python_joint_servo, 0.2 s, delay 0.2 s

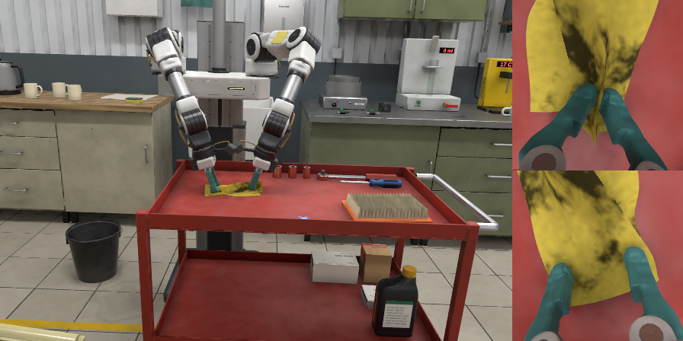R joints -6 83 25 60 -13 36 -74, 529 52 843, -1 30 -96, 100 5 0, 45. L joints 33 81 37 79 -35 36 -82, 507 165 841, 0 -32 -95, -100 0 1, 2. Torso joints 782. Camera 1720 195 1252, -96 -2 -29, -3 100 3
right.servo_j([-0.109, 1.451, 0.434, 1.042, -0.223, 0.634, -1.288])
right.gripper.move(0.045)
left.servo_j([0.578, 1.414, 0.651, 1.385, -0.609, 0.628, -1.438])
left.gripper.move(0.002)
torso.move(0.782)

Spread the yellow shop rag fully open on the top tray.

right.servo_j([-0.114, 1.473, 0.435, 0.997, -0.223, 0.657, -1.296])
right.gripper.move(0.046)
left.servo_j([0.577, 1.416, 0.651, 1.381, -0.609, 0.631, -1.439])
left.gripper.move(0.000)
